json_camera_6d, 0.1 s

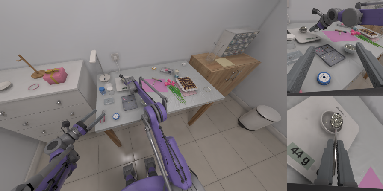R -182 -148 1014, -30 -13 95, 61 -79 8, 6. L -282 110 599, 51 -58 64, 84 16 -52, 80. Camera 750, 0 -64 -77
{"right": {"position": [-0.182, -0.148, 1.014], "rotation": [-0.734, -0.603, -0.313, 0.611, -0.787, 0.083], "gripper": 0.006}, "left": {"position": [-0.282, 0.110, 0.599], "rotation": [-0.203, -0.799, -0.566, 0.836, 0.159, -0.525], "gripper": 0.080}}

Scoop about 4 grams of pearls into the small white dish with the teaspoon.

{"right": {"position": [-0.182, -0.150, 1.012], "rotation": [-0.820, -0.510, -0.258, 0.531, -0.847, -0.013], "gripper": 0.005}, "left": {"position": [-0.282, 0.110, 0.599], "rotation": [-0.203, -0.799, -0.566, 0.836, 0.159, -0.525], "gripper": 0.080}}
